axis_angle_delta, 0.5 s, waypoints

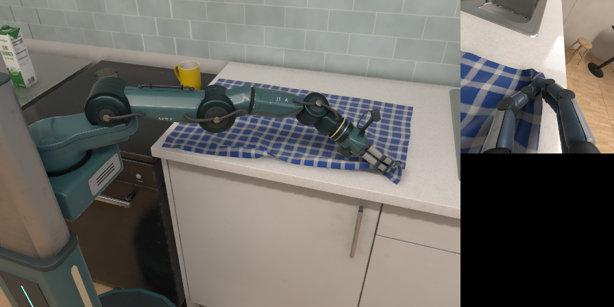R 352 -718 91, -2 -86 -52, -93 -17 32, 0, tips 0 -4 122, 10 2 123, -10 3 124. Camera -503 -665 699, 75 31 -58, 36 -93 -4

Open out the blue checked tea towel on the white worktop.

position: 3.2 0.8 0.9; rotation: 0.06 0.27 0.96 8.4; thumb: 0.0 2.7 -2.0; index: 0.0 -2.1 -1.3; middle: 0.0 -2.4 -1.5
